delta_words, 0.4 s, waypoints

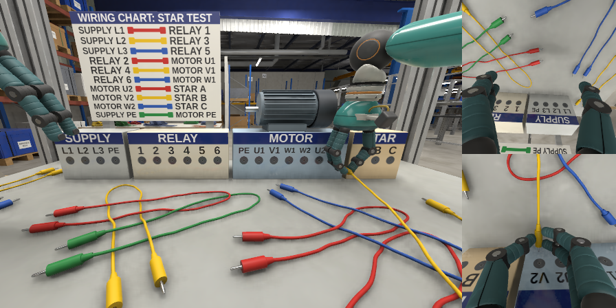R 272 127 369, 1 100 6, -100 1 0, 7, tips 0 -13 145, 12 12 146, -12 11 147. L -309 24 229, 0 98 20, -100 1 -1, 126, tips 0 75 145, 12 -74 147, -12 -74 147. Base. Head 0 15. Camera 183, 0 26 97, 100 0 0

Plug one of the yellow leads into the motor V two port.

R right 2 up 7 away 8 ccw 2 close 7t500514494i500489495m500487494 L right 0
